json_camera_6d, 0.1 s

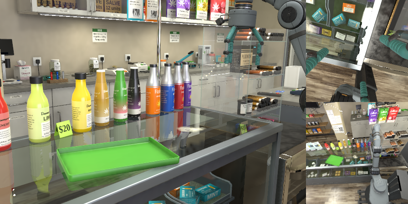R 326 -147 1220, -6 98 17, -18 -17 97, 128. Base. Camera 442, 1 -98 -19
{"arm": {"position": [0.326, -0.147, 1.220], "rotation": [-0.981, -0.025, -0.192, -0.185, -0.175, 0.967], "gripper": 0.128}, "base": [0.000, 0.000, 0.000]}

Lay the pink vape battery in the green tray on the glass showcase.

{"arm": {"position": [0.325, -0.147, 1.219], "rotation": [-0.981, -0.022, -0.191, -0.185, -0.177, 0.967], "gripper": 0.128}, "base": [0.000, 0.000, 0.000]}
